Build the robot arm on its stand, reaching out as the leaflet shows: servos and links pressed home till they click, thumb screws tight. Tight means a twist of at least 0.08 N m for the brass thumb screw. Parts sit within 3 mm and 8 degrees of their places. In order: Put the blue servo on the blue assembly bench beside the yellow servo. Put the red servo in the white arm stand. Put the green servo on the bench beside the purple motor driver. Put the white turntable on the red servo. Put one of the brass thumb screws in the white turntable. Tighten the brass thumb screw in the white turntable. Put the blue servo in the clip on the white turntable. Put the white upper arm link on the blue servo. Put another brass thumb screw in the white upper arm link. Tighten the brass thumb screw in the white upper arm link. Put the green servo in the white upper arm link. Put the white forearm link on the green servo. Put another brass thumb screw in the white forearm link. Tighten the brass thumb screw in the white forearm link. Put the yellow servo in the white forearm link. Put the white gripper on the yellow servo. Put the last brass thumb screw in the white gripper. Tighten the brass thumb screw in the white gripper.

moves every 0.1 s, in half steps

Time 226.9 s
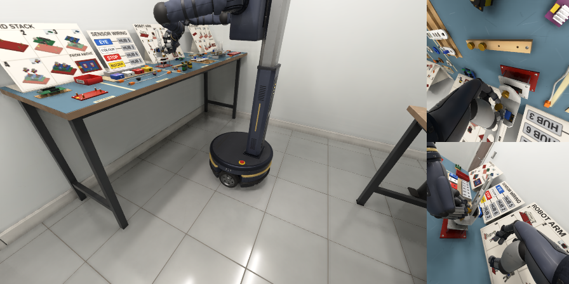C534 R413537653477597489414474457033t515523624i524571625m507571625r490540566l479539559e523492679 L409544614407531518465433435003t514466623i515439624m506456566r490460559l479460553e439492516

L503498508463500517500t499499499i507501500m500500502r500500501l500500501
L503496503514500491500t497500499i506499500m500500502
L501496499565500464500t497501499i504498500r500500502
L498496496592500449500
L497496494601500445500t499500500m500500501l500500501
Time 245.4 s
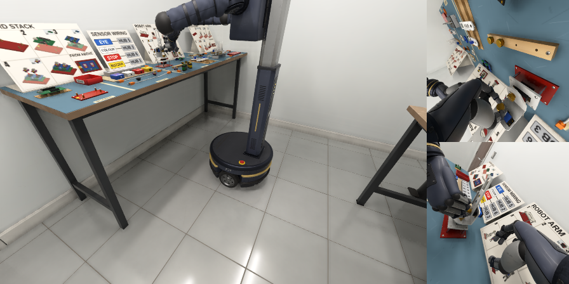C534 R414537653477597489414474457033t515523624i524571625m507571625r490540566l479539559e523492679 L409543615411537526458455422005t514468623i516439624m506456565r490460558l479460553e443502504

L503506506399500552500t503486496i501514495
L502502504432500533500t501494498i502506498m500499500r500500501l500499500
R499500499 L500500500t499500500i502500500m500500502l500500501
L500498494530498481500t498502500i501498500r500501501
L497498492576498458500t499503500i501497500
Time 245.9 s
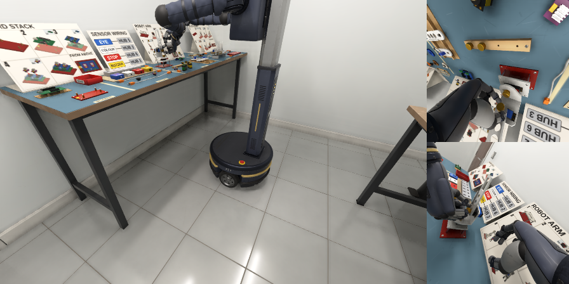C534 R413537653477597489414474457033t515523624i524571625m507571625r490540566l479539559e523492678 L409543615407533518464435433008t514470624i517437625m506456566r491460559l479460553e440495518

L497496492596500447500i501498500
R501500501 L498496496603500445500
L497496497602500447500i501500500
L497500494599502447500t500499501i498498501m500500507r500500506l500501505
R500500500 L497504492599502447500t501496501i497500501m500500508r499500507l500501506
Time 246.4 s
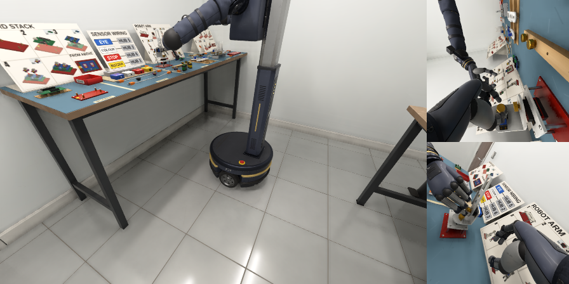C534 R414537653477597489414474457033t515523624i524571625m507571625r490540566l479539559e523492679 L409543615429541556456536418012t514473624i517434625m506457569r491460562l479461556e453518494

L495508490601500448500t501500500m500500507
L495506490573498464500i499504500
R500500500 L498504493t501494499i500504499
L500498503477498514500t501486497i501510497m500500498r500499498l501500498
L503496508430500539500t502479494i503517494m500500497r500500497
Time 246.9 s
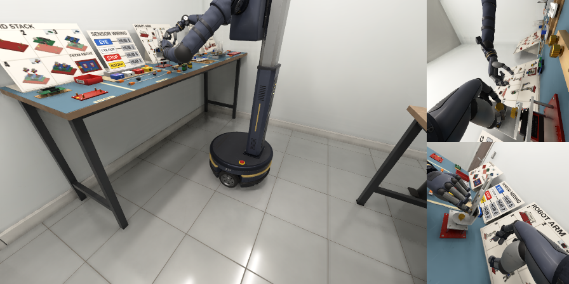C534 R413537653477597489414474457033t515523624i524571625m507571625r490540566l479539559e523492678 L409544615433535565462559429006t516468624i516438625m506456573r490460565l479461558e464532495

R500500500 L505494510408502551500t501481494m500500497l501499497
L503498508405500552500i502514495m500500497r500500497e416382518
L505500507404500553500t500483494i501513495m500500497r500500497l501500498e430392547
L506502508399502552500t500484495i501512496m500500497l500500498e439400580
L505504510399500552500t500486495i502511496m500500497r500500497l500500498e453416606
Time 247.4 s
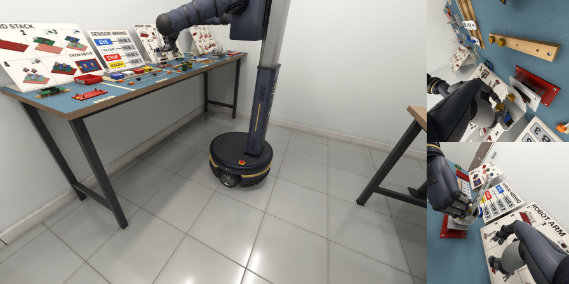C534 R413537653477597489414474457033t515523624i524571625m507571625r490540566l479539559e523492678 L409543615412538528457458420005t516468624i516439625m507456568r490460561l479460555e444504503

R500500500 L505504507398500553500t499487496i501510497
L503502506424500539500t500494499i501505499m500500499r500500499
L503502506467500516500t501501500i500501500m500500502r500500502l500500501
L503500503t500502500i500499500m500500502r500500502
Lt499503500i499498500
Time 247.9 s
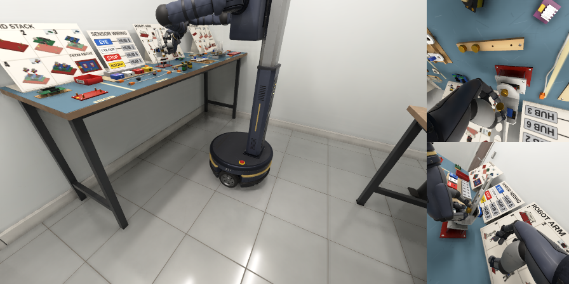C534 R413537653477597489414474457033t515523624i524571625m507571625r490540566l479539559e523492678 L409543615404526514471420447008t517469624i515436625m507456569r490460561l478460555e440494522

Lt499503500i500497500
hold
hold
Li500500499
L500500497511500494500
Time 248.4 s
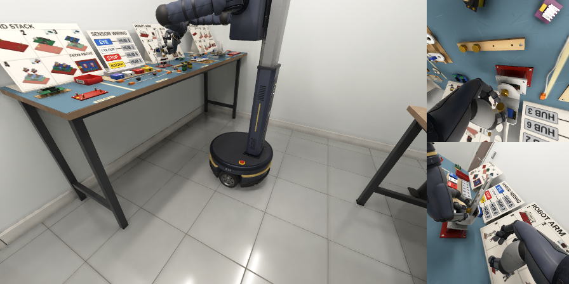C534 R413537653477597489414474457033t515523624i524571625m507571625r490540566l479539559e523492678 L409543616404526514471420447011t516472624i516434625m507456569r490460561l478460555e440494522

L500500497545500474500i500501500
L498498493581498455500t500502500i500499501m500500502r500500502l501500502
L495496488599498447500l501501502
L494496489603500445500t500501500m500500502r500500502l501501502
L495498493602500447500t499501500i499499500m500500502r500500502l500500502
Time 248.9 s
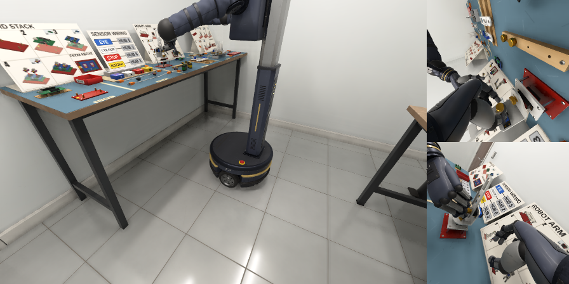C534 R413537653477597489414474457033t515523624i524571625m507571625r490540566l479539559e523492678 L409543615419543539453490412014t516474624i516434625m507456571r490460563l479461557e447508498

L497500494602502447500t499495500i500504500m500500504r500500503l500500503
L497504492602500447500
R500500500 L495506488592498451500i500505500
L497506489555498472500t500495499i500503499m499500500
L500502497510498498500t501488497i501511497m500500497r500499498l500500498
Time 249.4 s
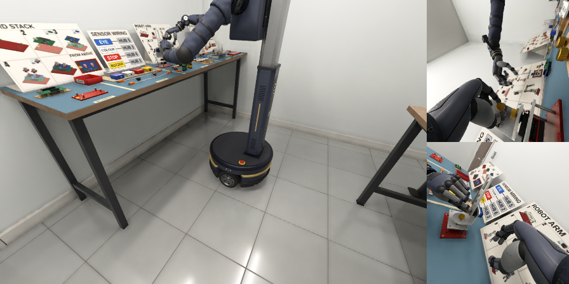C534 R413537653477597489414474457033t515523624i524571625m507571625r490540566l479539559e523492678 L408543614436530570468573440007t515469624i515437625m506456574r490460566l479461560e466534495

L502498507457500526500t501485495i502516494r500500497l501500497
L505496510419502545500i502515495m500500497
L505496510405502552500t501487496i502513496m500500497r500500497l501499497e411382500
L505498510402500552500i502512497m500500497r500500497e414374530
R502500504 L506502508401500553500t501486496m500500497l500500498
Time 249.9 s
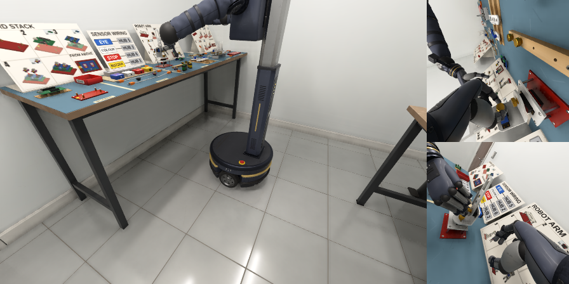C534 R413537653477597489414474457033t515523624i524571625m507571625r490540566l479539559e523492678 L409543615419542540453492412006t516468624i516439625m507456569r490460561l479460555e449512496

L503504508401500553500i502511496m500500497r500500497l500500498
L503504508399500552500t500489497i501509497m500500497l500500498
L503504506405500549500t500492498i501506498m500500498
L500502503441500530500t499497500i501502500m500500501r500500501l500500501
R499500499 L499500499485498505500t498501500i500500501m500500502
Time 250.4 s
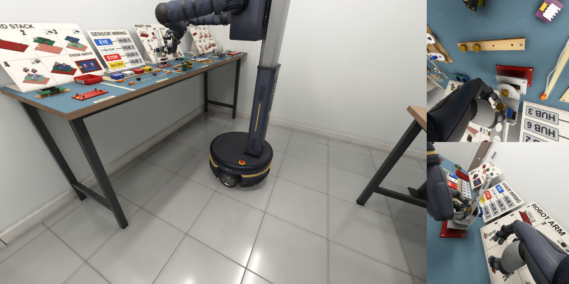C534 R413537654477597489414474457033t515523624i524571625m507571625r490540566l479539559e523492678 L409543615404526514471421447007t518469625i516438625m507456567r490460559l479460554e440493521

L500496494540498477500t497502500i500499500
R501498496 L500496494581500455500t498504499i500498499
L498496493598500446500t499504499i500497499
L497498494602500444500t500503500i500496500
L497500494601500445500m500500501r500500501l500500501
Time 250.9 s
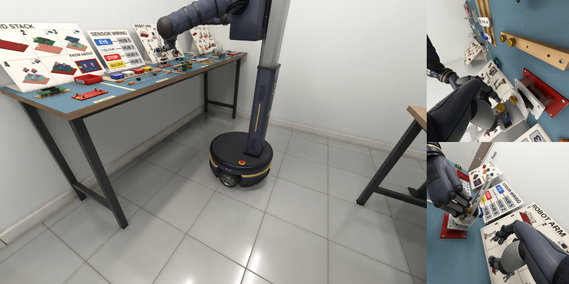C534 R413537653477597489414474457033t515523624i524571625m507571625r490540566l479539559e523492678 L409543615418543538453488413013t516473624i516434625m507456568r490460560l478460555e446506499

L498502493599500447500t499498500i499502500m499501506r500500506l500501505
L495504490601500448500t499495500i499504500
L494506489597498450500i500505500
R499500499 L494506489564498468500t500498500i500502500
L498504496521498492500t502489497i502511497m500499499r500499498l501500499
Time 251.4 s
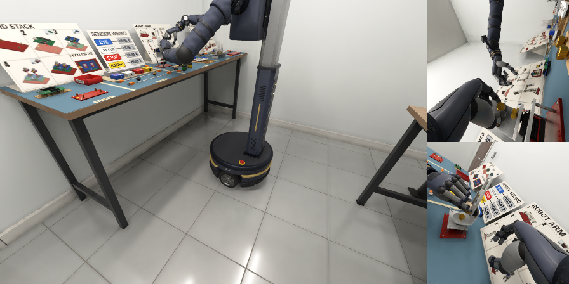C534 R413537653477597489414474457033t515523624i524571625m507571625r490540566l479539559e523492678 L408543614436530571468573440008t515470624i515436626m506457574r490460566l478461560e465534495

L502500504467500519500t502483494i503518493m500500497r500500497l501500497
L503498508424500542500t502484495
R501498501 L505496510408500551500t502484495i503517494m500500497r500500497l501500497e415388496
L506500508403500550500t500480493i503518493m500500497r500500497l501499497e415378523
L505504507399500552500t497478492m500500497e425382553
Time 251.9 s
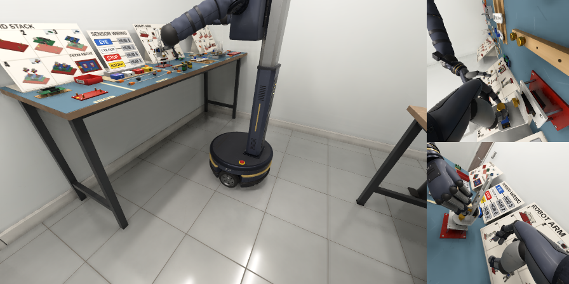C534 R413537653477597489414474457033t515523624i524571625m507571625r490540566l479539559e523492678 L408543615420542542452497412005t520469624i516440624m506457570r491460561l479460555e450513495

L506506505398500553500t495480493i503517494m500500497r500500497l500500498
L504506504398500553500t495481493i503516494m500500497l500500498
R500500497 L504502504401500550500t495485495i502514496
L504494504434500534500t499495499i501505499m500501500r499500500l500499500
R504498501 L507490507t501505501i499498500m500500502r500500502l500500501
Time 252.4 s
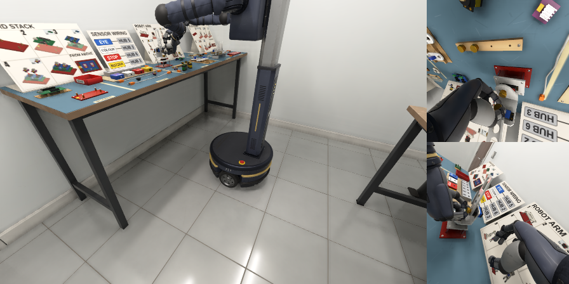C534 R413537653477597489414474457033t515523624i524571625m507571625r490540566l479539559e523492678 L408544615404526514471420447000t520464623i516441625m506457567r490460559l479460553e440494520

L506492505t501507501i500497500
Lt499507501i499497500
Li500498499
L502500504500500500500t500503500
hold
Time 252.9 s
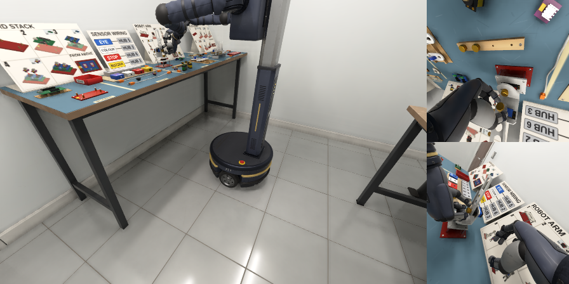C534 R414537653477597489414474457033t515523624i524571625m507571625r490540566l479539559e523492678 L409543616404526514471420447010t520472624i516436624m506456569r491460561l479460554e440493522

L501500499503498497500
L501500496534498480500t498502500i500498501m500500502r500500502l500500502
R497500497 L498498493574500459500t496502500i499497501l500501504
L494496489595500448500m500500502
L494496489603500445500m500500502r500500502
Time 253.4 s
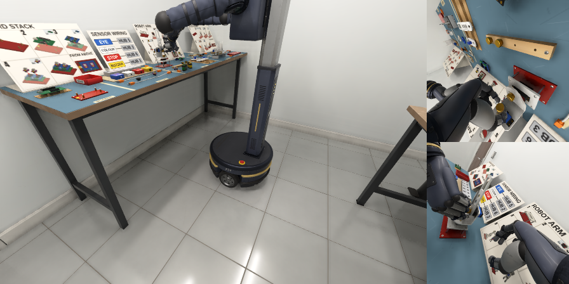C534 R413537653477597489414474457033t515523624i524571625m507571625r490540566l479539559e523492678 L409544615413540528456462419014t517474624i515433625m506457570r491460563l479461557e443501505

L497496492603500445500t499500500i500499500m500500502l500500502
R503500503 L498498493602500447500t499498500i500501500m500500504r499500503
L497502492602500447500t499496500i500503500m500500503
L495508488599500447500
L495508488569498465500t500501500i500503500
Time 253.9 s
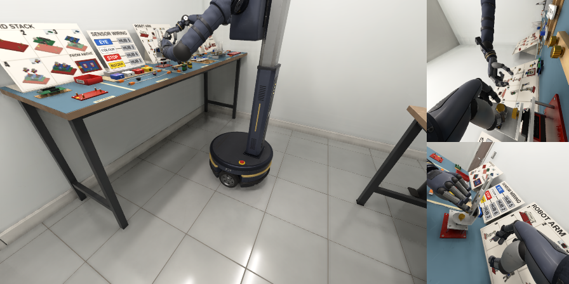C534 R413537653477597489414474457033t515523624i524571625m507571625r490540566l479539559e523492678 L409543615435534568464565433011t515472624i515435625m506457574r490460566l478461559e463530494

L497504494525496490500i500504500
L502498504471500517500
L505496510426502541500t500498500i500501500
L503496508408500551500t501485496i502512496m500500498r500499498l501500499
L502498507404500553500t503471490i505524489m500500497r500500497l501500497e412374520
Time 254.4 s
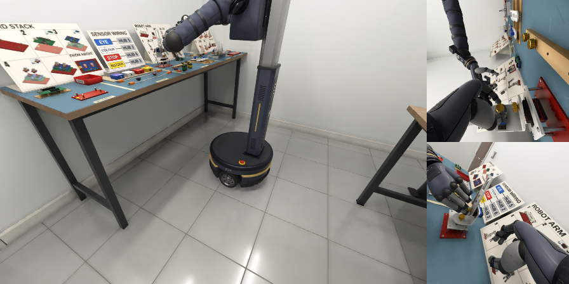C534 R413537653477597489414474457033t515523624i524571625m507571625r490540566l479539559e523492678 L408543615424541551453520414006t516470624i516440624m506457573r490460565l479461559e455520494

L503500506401500553500t504463484i506532483m500500497
L506502505399500552500m500500497r500500497
R503498503 L507500507399500552500i502530483m500500497r500500497l501499497
L507496507401502553500t501470485i504528485m500500497
L510488509430502539500t500474488i504524488m500500497r500500497
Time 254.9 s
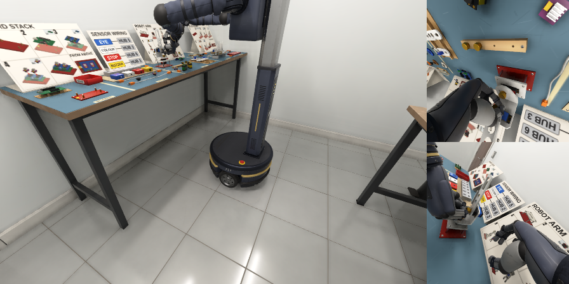C534 R413537653477597489414474457033t515523624i524571625m507571625r490540566l479539559e523492678 L407546614405528515468424443000t520458621i517448622m506457569r490460561l479460555e440494517

L512484511472500516500t498484493i502516493m500500497r500499497l500500498
L512484511t497489496i502512495m500500497l500500498
Lt496495498i501508497m500500497r500499497l500500498
L511488512503502500500t495497499i499505498m500500497
L512488514504502498500t496500500i500503499m500500499r500499500
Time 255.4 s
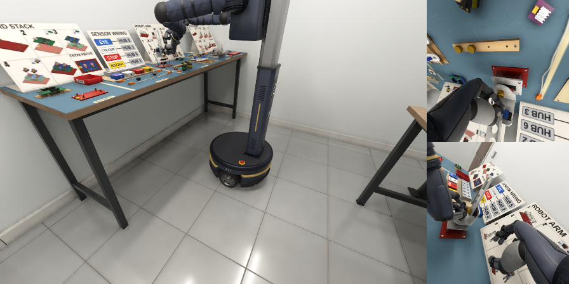C534 R413537653477597489414474457033t515523624i524571625m507571625r490540566l479539559e523492678 L408545614404526513471419448000t521457621i518446623m506457564r490459557l479460552e440491522

L512488514507502498500t495508502i499496501m500500502r500500504l500500503
L509488514507502498500t495515503i498489502m500500508r500501508l500501504
L509488514508502497500t494516503i497487502m500500507l500501507
L508492510535500483500t494514502i497489501
L500498500566498463500t497502501i498498500m500500504r500500502
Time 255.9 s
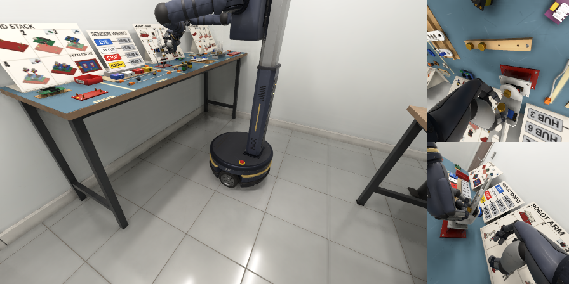C534 R414537654477597489414474457033t515523624i524571625m507571625r490540566l479539559e523492678 L409543616407532519464434435015t515474625i515432626m507457571r490460565l479461559e440493518

R497500494 L495498490583498453500t500491499i501507499
L492498485585500453500t502477494i503521494m499500500r500499499l500499498
L494500489562500467500t505466487i506532487m500500497r500500497l501500497
R500500503 L497502497526500486500t505466484i506532484l501499497
Lt506477491i505526489m500500497r500500497l501499497
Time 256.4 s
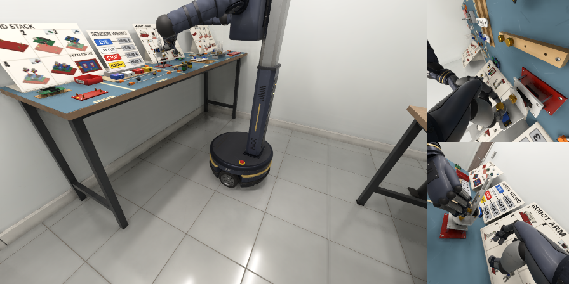C534 R413537653477597489414474457033t515523624i524571625m507571625r490540566l479539559e523492678 L408543615418543537453485413003t512465623i515438625m506457571r490460563l479461557e445505499

L501500501500500500500t506479492i504523491m500500497r500500497
L501500501488500508500t506480492i503521491m500500497l500500498
R500500500 L502500504471500517500t506481493i504519493m500500497r500500497l500500498
L503502506460500520500t505484494i503518494m500500497l500500498e478458542
L503502506456500522500i503517494m500500497r500499497l500499498
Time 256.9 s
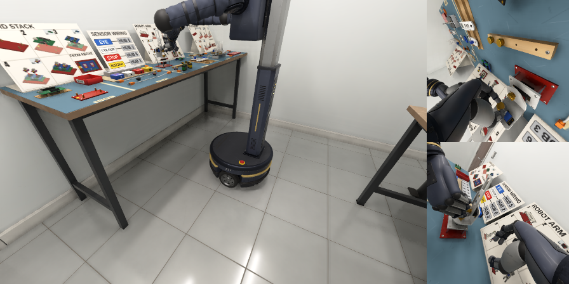C534 R413537653477597489414474457033t515523624i524571625m507571625r490540566l479539559e523492678 L409543615413540530455464418004t515466624i516438625m507457567r491460559l479460553e442499504

R501500501 L502504504454500524500t501483494m500500497l500499498
L503504503456500525500m500499498
L501506501456500522500t499481493m500499498r499499499l500499499
L500506500456500522500
L501502501470500516500
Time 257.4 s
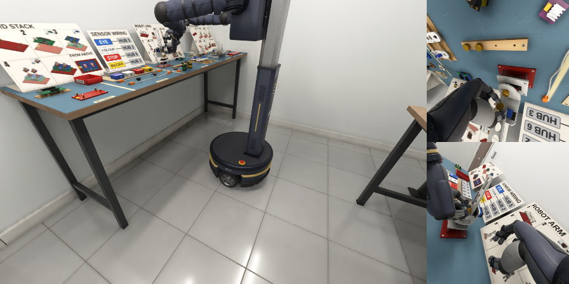C534 R413537653477597489414474457033t515523624i524571625m507571625r490540566l479539559e523492678 L409543615405527515469423444005t518467624i516439624m507456563r490458557l478458551e439492520

Lt498479492i503518493m500499499r500499499
Li503518493
Lt497478492i504519493r500499499
R500498500 Lt497480493i503517494
L501500499499500501500t498491497i501508497
L501500499t500501500i499500500
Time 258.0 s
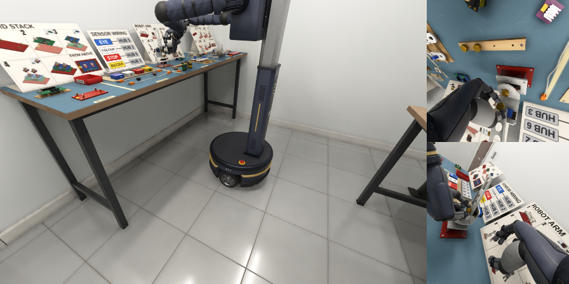C534 R413537653477597489414474457033t515523624i524571625m507571625r490540566l479539559e523492678 L409543615405527514470422446006t518467624i516439624m507455562r490457556l478458551e439491522

Lt500502500i500498500
Lt500503500i500497500
Lt500503500i500497500
hold
Lt499503500m500501504r500501502l500501501
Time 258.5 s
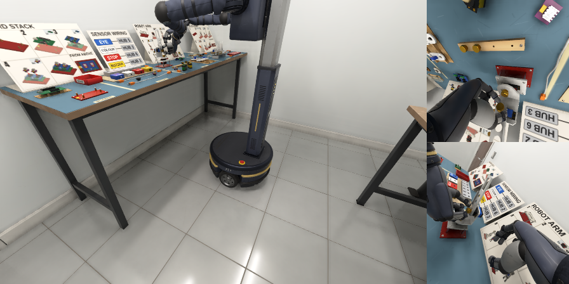C534 R413537653477597489414474457033t515523624i524571625m507571625r490540566l479539559e523492678 L409543615405527514470421446012t518472624i515435625m507455562r490457556l478458551e439491522

Lt498502500i500499501m500502507r500502506l501502505
L500498500501500499500i500498501m500501508r500500505l500501504
L500498500504500498500t498502500m500501506r500501503l500501502
L499498499530498484500t498502500r500500502l500500502
L497498497563498466500t498499500i500502500m499500504r500501505l501501504
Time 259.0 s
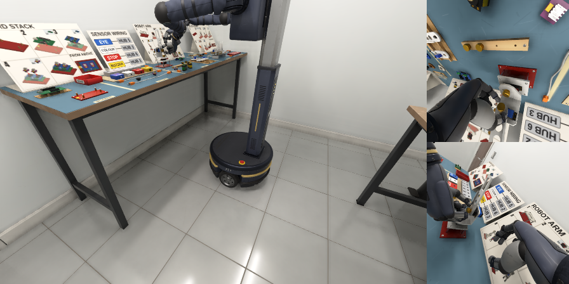C534 R414537653477597489414474457033t515523624i524571625m507571625r490540566l479539559e523492678 L409543616406530516466429438013t516473624i515433626m507457571r490459561l478460555e440493518

L495498490581500455500t499496500i500505500
L495496488584500455500i500506500
L497496492561500469500t500496500i500506500
L499500499526502489500t500496500i500502500
L500500503t500497499i501507498
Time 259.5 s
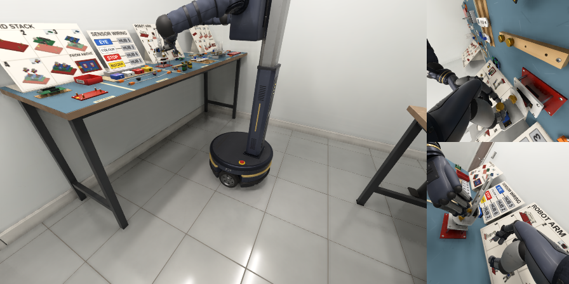C534 R413537653477597489414474457033t515523624i524571625m507571625r490540566l479539559e523492678 L409543615418543538453486413007t515469624i515437626m506457574r490460566l479461559e445505499

L501500501500500500500t501491497i502513496m500500497r500500497l500500498
L500500500t501485495i502516494
Lt501488496i501511496r500500497l501500497
Lt501487496i502513495m500500497r500500497
Li502514495r500500497l501499498
Lt502485495i503516494m500500497l500500498
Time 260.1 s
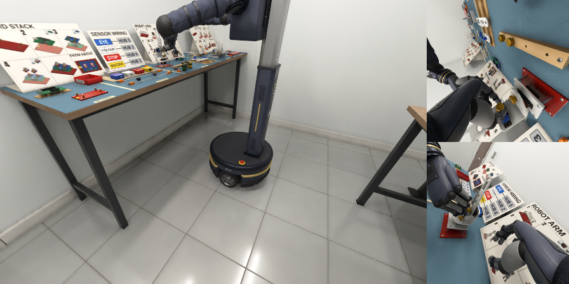C534 R413537653477597489414474457033t515523624i524571625m507571625r490540566l479539559e523492678 L409543615418543538453486413006t515468624i516439625m506456570r490460561l479460556e445505499

L503500500489500506500t502484495m500500497r500500497l500500498
L501500501474500514500l500500498
L503502503467500519500m500500497r500499497l500499498
L503502503464500519500t501483494i503517494m500500497l500499498e482462538
L503502500472500513500t500480493i503519493
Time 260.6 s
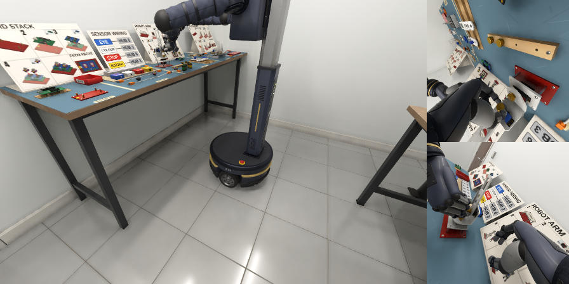C534 R413537653477597489414474457033t515523624i524571625m507571625r490540566l479539559e523492678 L409543615413539529456461419006t518469624i516440625m506456566r490459558l479459553e442498506

L501500499486500506500t499477492i503521492m500499497r499499498l500499499
Lt498477491l500499499
R500500497 L501500496t498479492i504520492
L501500499t497481493i504519493r500498499
Lt496483494i503518493
